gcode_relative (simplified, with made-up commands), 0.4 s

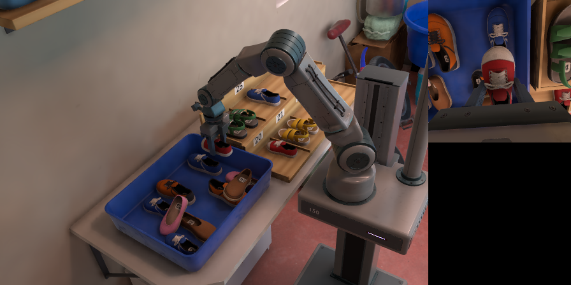R 138 -460 150, 0 -1 -100, -100 3 0, 55. Base. Camera 1026 307 1076, -59 -52 -61, -58 80 -12

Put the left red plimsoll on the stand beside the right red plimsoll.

G91 G1 X-63.3 Y68.5 Z-0.1 A0.1 B0.0 C0.5 S44.8
